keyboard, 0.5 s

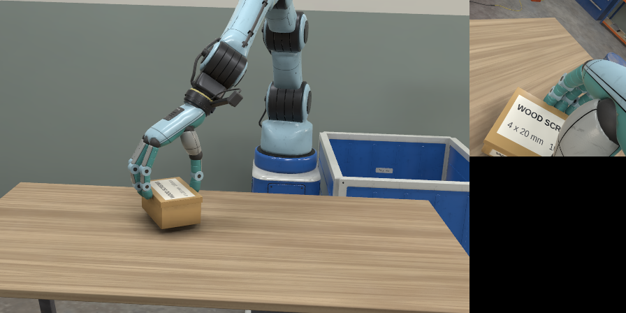R -113 393 1160, 3 100 -8, -90 -1 -44, 78, tips 18 8 148, 25 104 149, 5 104 149, -14 105 145, -33 100 130. Camera 1202, 1 27 96, 100 -3 0

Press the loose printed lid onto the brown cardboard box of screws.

> f12 x15
